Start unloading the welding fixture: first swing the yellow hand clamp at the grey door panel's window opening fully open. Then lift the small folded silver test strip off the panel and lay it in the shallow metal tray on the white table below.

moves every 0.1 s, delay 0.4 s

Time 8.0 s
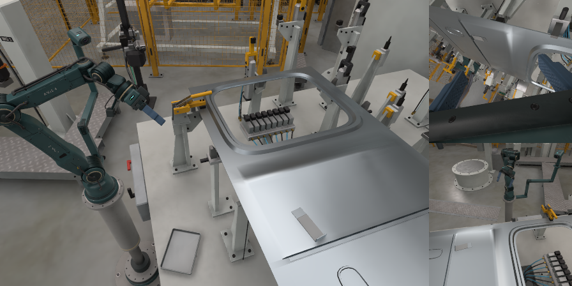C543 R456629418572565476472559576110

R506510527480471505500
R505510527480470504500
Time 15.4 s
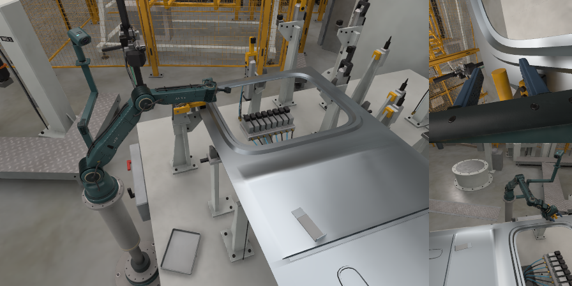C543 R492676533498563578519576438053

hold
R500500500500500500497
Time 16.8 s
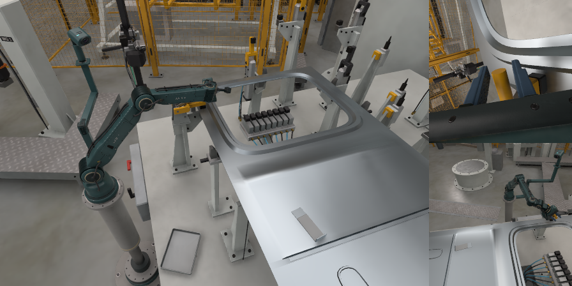C543 R492676533498563578519576438032

hold
R500500500500500500497
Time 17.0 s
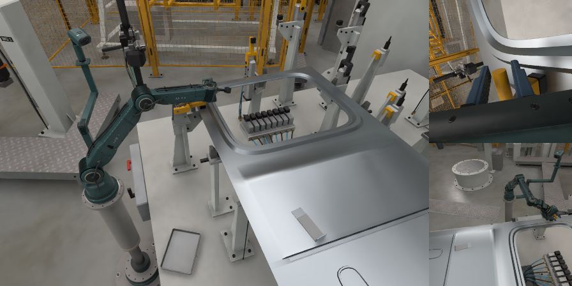C543 R492676533498563578519576438029

hold
R500500500500500500497
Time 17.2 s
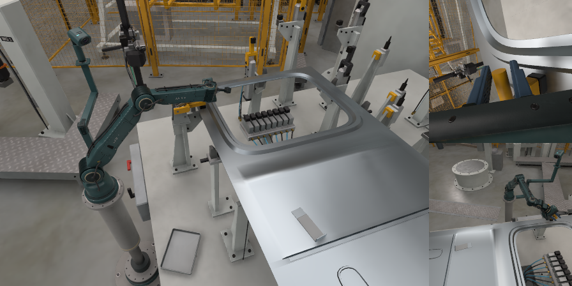C543 R492676533498563578519576438026

hold
R500499500500500500497
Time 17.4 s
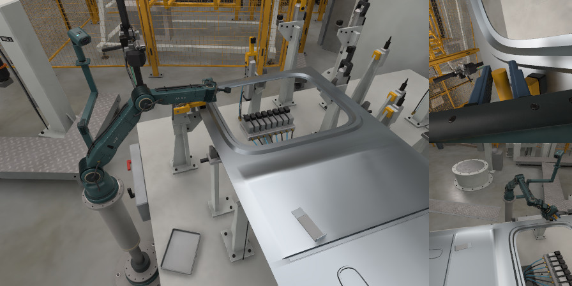C543 R492676533498563578519576438023

hold
R500499500500500500497
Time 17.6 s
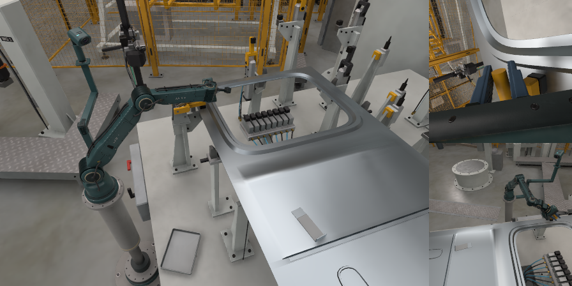C543 R492676532498563577519576438020

hold
hold
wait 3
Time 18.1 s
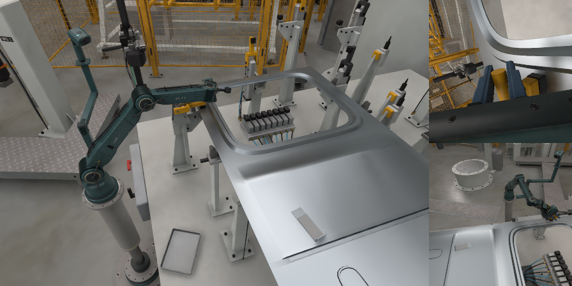C543 R492676532498563577519576438020

R500498500
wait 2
R498493500501497497500
R497488499502494493500
R494481499502493492497
R492475498502493492500
R489468498503492491500
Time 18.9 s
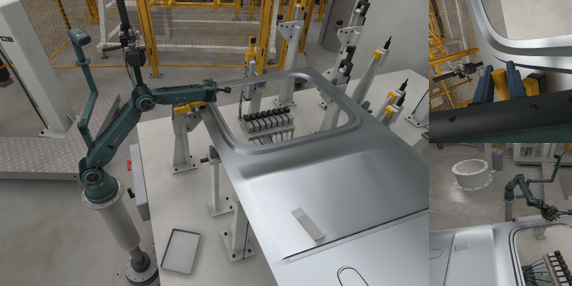C543 R492676532498563577519576438020

R489476497501492491500
R489483492500492491500
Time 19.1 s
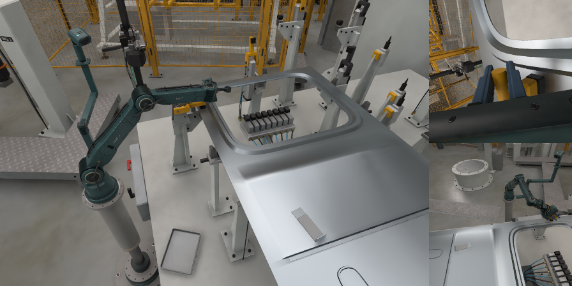C543 R492676532497563578525576440020

R483474490500491489500
R478470489499491488500
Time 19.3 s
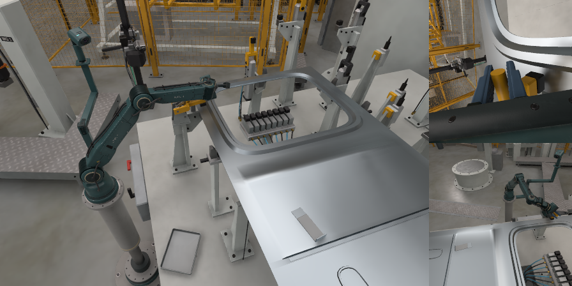C543 R489667533497560580534576445020

R475470488498491488500
R472472488497490487500
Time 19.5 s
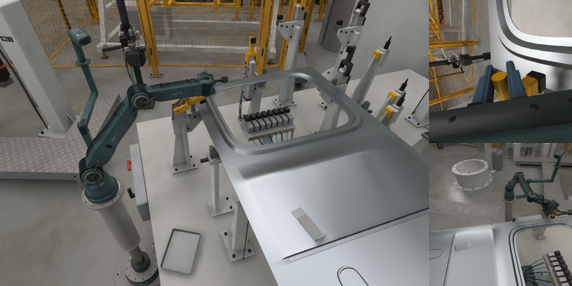C543 R488666532497561579540573445019

R470474488497490485500
R467477487496490484500
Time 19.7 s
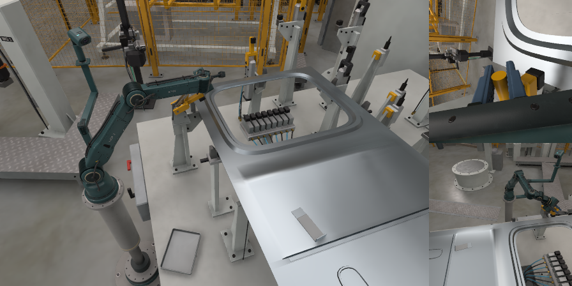C543 R484660531497561579550570448019

R466479487495491484500
R465482486494492484500
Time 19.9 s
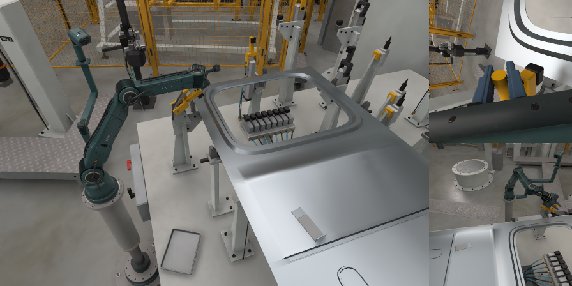C543 R481656530497562578556566450019

R463485486494493484500
R463488486494494484500
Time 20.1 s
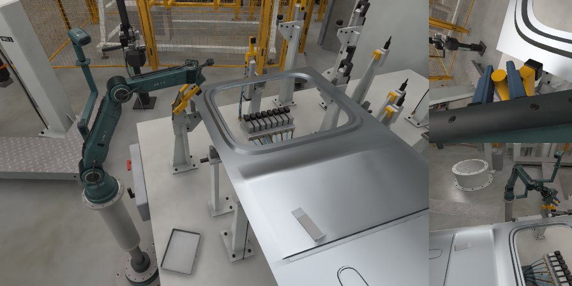C543 R475651528498564577566558453020

R462492486493495484500
R462497487493496483500
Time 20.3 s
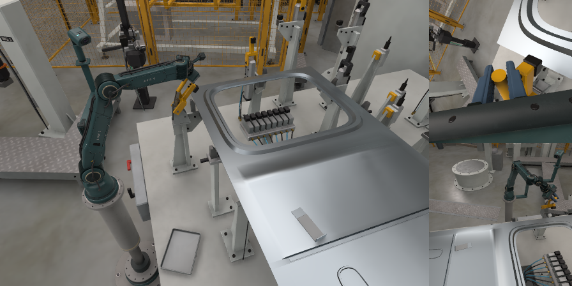C543 R469648525501567575575549456019

R461499486492497483500
R462503486492498483500
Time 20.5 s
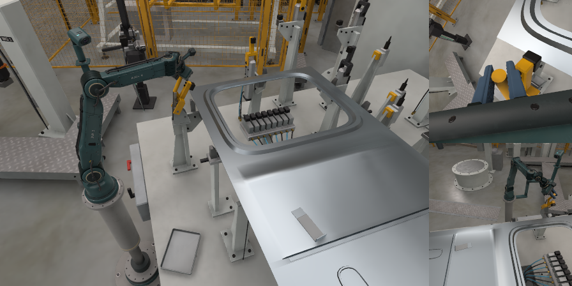C543 R461644522506570571584535458019

R463506486492499484500
R468507488493500486500
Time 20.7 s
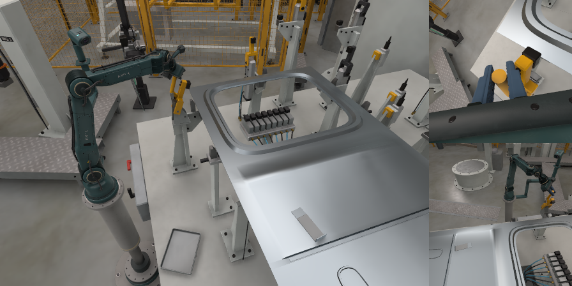C543 R454643520512572568589523460019

R474508490494501489500
R481507493495501492500
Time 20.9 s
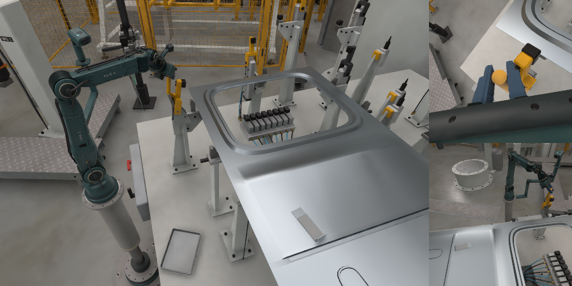C543 R447643517520574565591510461019

R486505494497501495500
R491503496498500498500
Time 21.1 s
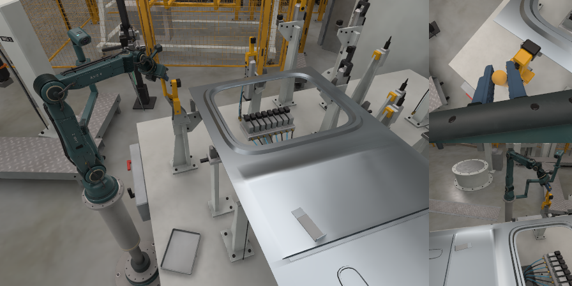C543 R440645515528574561592498461020

R494504498499500500500
R496501499
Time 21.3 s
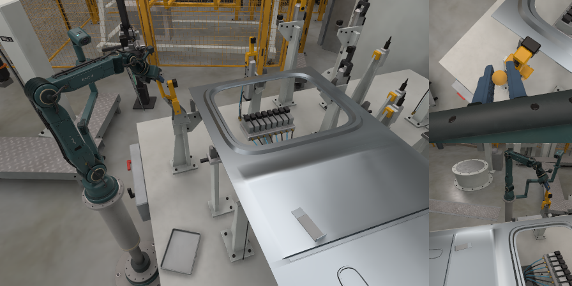C543 R436646513534574558591489461019

hold
hold
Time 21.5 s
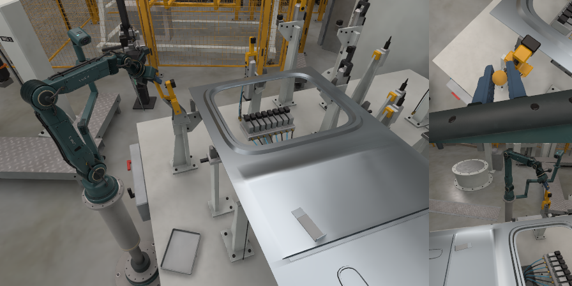C543 R434647513537573557591484461019

R499498499500500500500
hold
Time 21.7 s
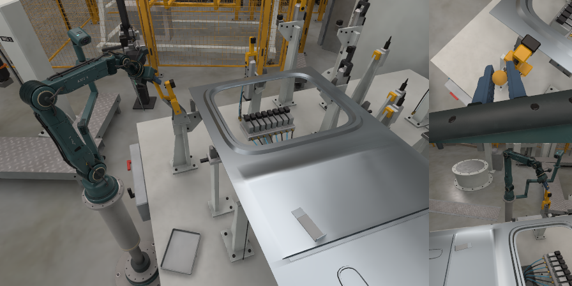C543 R434647513538573556590483461019

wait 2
R500498499500500500500
R500498499500500500497
hold
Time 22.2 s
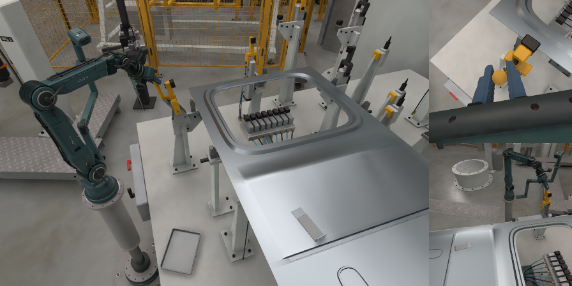C543 R434647512538573556590483461019

hold
R500498499500500500540
R500500500500500500540
R500500500500500500540
R500500500500500500540
R500501500500501500532
hold
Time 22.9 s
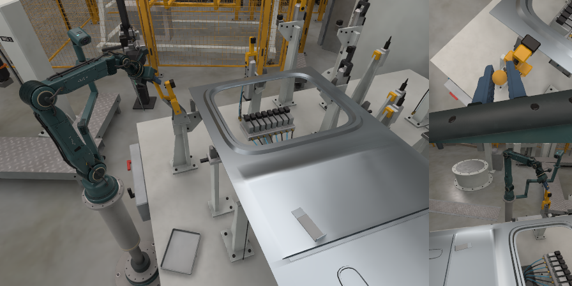C543 R434647512538573556590483461019

hold
hold
